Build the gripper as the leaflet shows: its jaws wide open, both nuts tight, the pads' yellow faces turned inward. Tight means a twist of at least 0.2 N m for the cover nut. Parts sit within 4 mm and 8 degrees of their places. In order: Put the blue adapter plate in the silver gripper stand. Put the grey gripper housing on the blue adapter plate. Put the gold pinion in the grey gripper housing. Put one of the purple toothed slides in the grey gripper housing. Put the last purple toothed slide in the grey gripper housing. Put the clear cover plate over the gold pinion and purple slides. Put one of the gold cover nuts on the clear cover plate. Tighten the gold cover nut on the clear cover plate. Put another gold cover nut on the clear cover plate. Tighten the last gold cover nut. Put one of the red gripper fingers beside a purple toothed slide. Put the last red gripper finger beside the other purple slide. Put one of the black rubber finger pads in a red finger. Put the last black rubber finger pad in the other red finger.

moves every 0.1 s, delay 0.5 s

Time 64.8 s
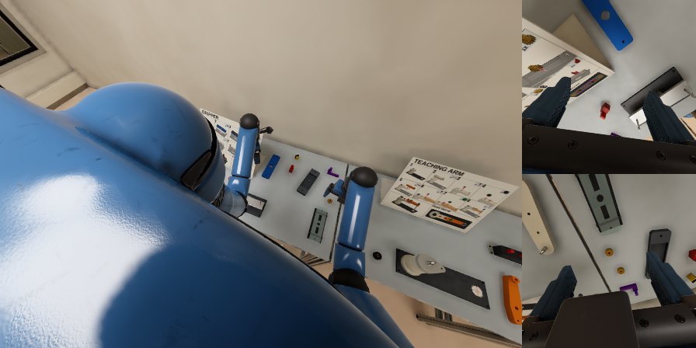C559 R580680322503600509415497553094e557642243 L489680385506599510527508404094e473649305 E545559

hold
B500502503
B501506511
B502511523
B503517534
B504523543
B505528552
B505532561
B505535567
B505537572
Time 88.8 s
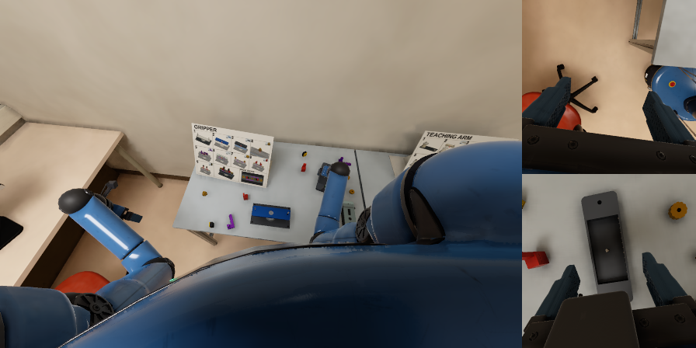C560 R588708364516590541593500463084e549652266 L359680300494599510597508476094e420648247 E484560

R502517508
R502518509
R502518509
R503517508
R503513506
R502509504
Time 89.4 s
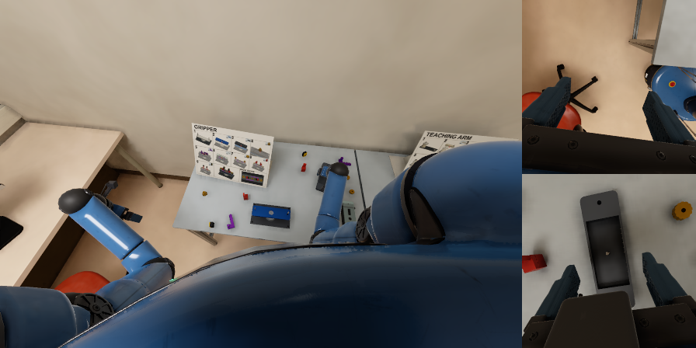C560 R588711366516590541593500463084e550652268 L359680300494599510597508476094e421648247 E484560

R500504502
hold
hold
R500499499500500499460
R500500500500500500460
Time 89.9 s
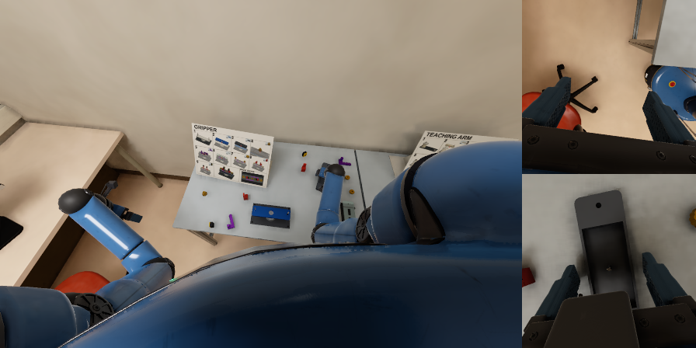C560 R590721371516590541593500463084e552651274 L359680300494599510597508476094e421648247 E484560

R500500500500500500460
hold
hold
R500500500500500500460
R500500500500500500460
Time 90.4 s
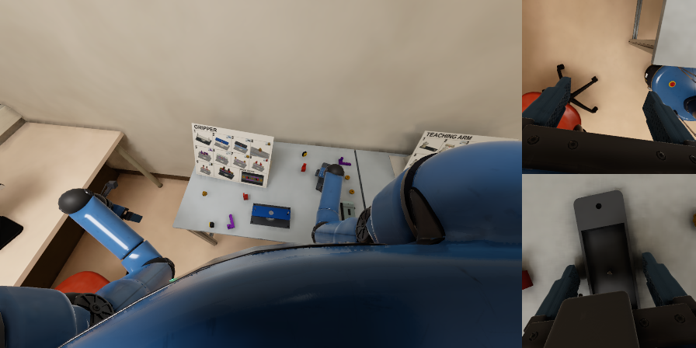C560 R590722371517590541593500463084e552651274 L359680300494599510597508476094e421648247 E484560

R500500500500500500490
R500500500500500500490
R500500500500500500490
hold
hold
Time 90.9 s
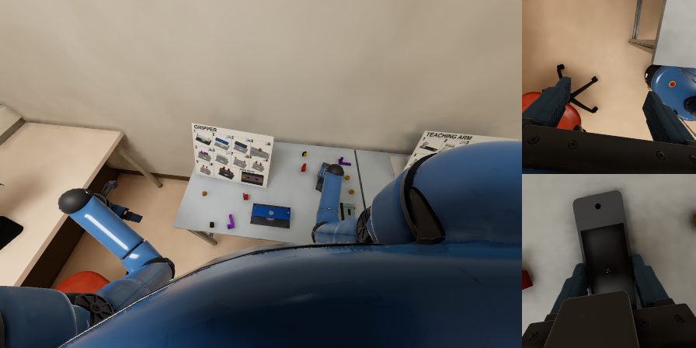C560 R590722371517590541593500463059e552651274 L359680300494599510597508476094e421648247 E484560

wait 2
R501491500
R500481500500499500500
R497473499499498500500
R492470496498495500500
R482469491496488499500
R470472485494482499500
R461476480493477500500
R456480478493473500500
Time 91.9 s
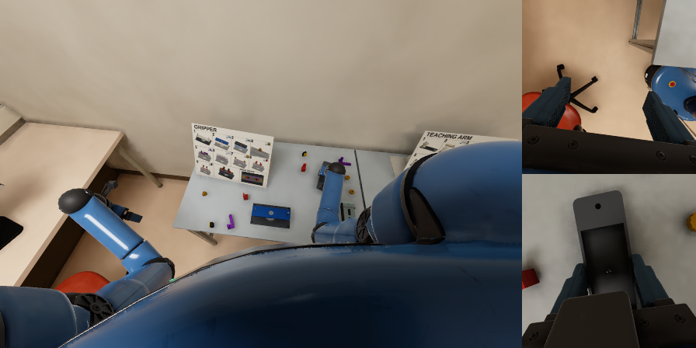C560 R589717371516590540593500464059e552651273 L359680300494599509597508476094e420648246 E484560

R453484477493471501500
R452487476494470502500
R451489475495469503500
R451490475496469503500
R451491475497468504500
